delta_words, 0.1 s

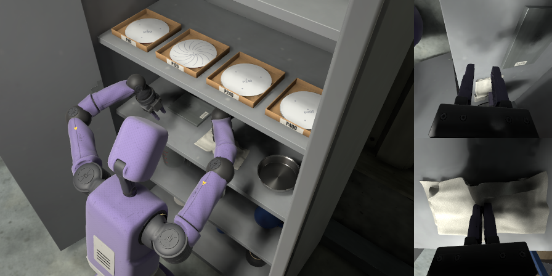R 61 1079 933, 10 97 22, 82 4 -58, 3. L -179 1027 1028, 34 93 12, 61 -32 72, 24. Camera 1110, 0 75 66, 100 0 0

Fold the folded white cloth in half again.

R left 1 up 16 near 1 tipaway 2 ccw 1 tipleft 2 open 2 L right 0 tipaway 0
